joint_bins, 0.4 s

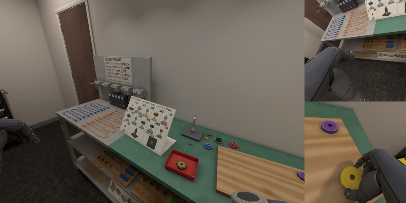R joints 29 60 71 83 -29 -74 -22, 319 -693 37, 25 6 -97, 21 -98 0, 33, tips 15 14 124, 16 79 125, 6 44 68, -10 41 61, -21 40 55. L joints 64 88 -32 100 76 -115 24, 429 341 332, 0 0 -100, -100 0 0, 96, tips 15 12 123, 21 -106 124, 4 -106 125, -13 -107 122, -28 -104 102. Torso joints 545. Base. Camera 126 -9 595, 93 -9 -37, -9 -100 0

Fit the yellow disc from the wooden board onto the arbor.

129 131 125 129 126 124 129 47 128 128 128 128 128 128 128 128 126 128 129 125 128 129 126 128 128 128 128 128 128 128 255 128 128 128 128 128 128 128 128 128 128 128 128 128 128 128 128 128 128 128
